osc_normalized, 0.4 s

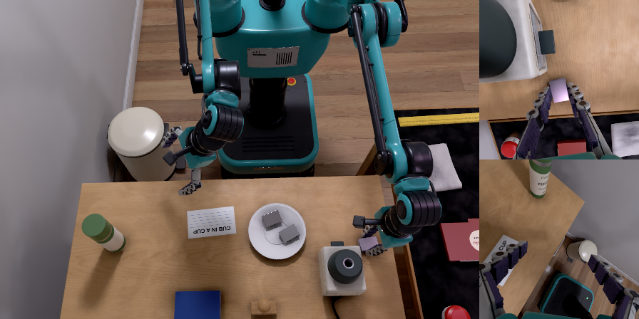R 622 -282 139, 0 -54 -84, -92 -34 22, 116. L 790 206 25, 2 -10 -99, -99 -12 0, 31. Camera 1032 -101 1040, -43 -2 -90, 2 100 -3

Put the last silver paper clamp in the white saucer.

[0.000, 0.000, 0.000, 0.000, 0.000, 0.000, -1.00, -0.152, -0.051, 0.276, -0.059, -0.014, 0.170, 0.63]
